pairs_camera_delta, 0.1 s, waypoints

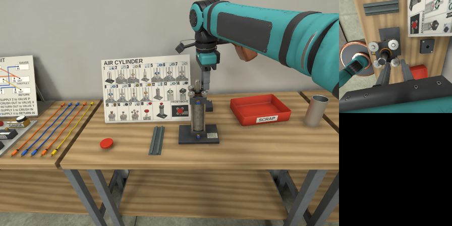R 129 -105 702, 9 82 56, -6 -56 83, 29. Base. Camera 539, -9 -83 -56

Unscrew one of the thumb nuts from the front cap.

position x=+0 y=+0 z=+0 rotation rx=+0.2 ry=+4.3 rz=+2.7 grip=-4 | base forward=+0 left=+0 turn_left=+0.0
